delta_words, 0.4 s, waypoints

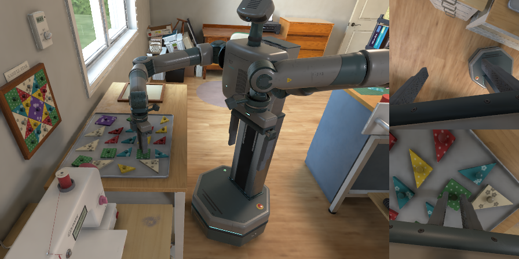R -212 715 878, 0 100 0, 56 0 -83, 28. L 185 477 582, 0 100 0, -51 0 86, 128. Base. Camera 1594, 3 56 83, 100 -5 0

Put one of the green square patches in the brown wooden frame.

R down 9 near 1 tipaway 0 L right 0 B500500500
